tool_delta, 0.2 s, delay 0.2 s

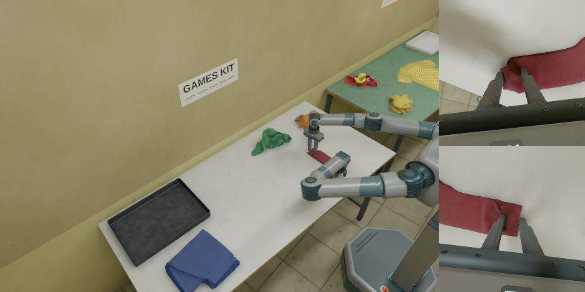R 541 1610 1576, 7 99 -8, -65 10 75, 34. L 608 1610 1264, 1 100 5, 26 -6 96, 41. Base. Camera 1625, -4 70 72, 100 6 0

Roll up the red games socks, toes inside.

R500495505500500500494 L500506503501500500494
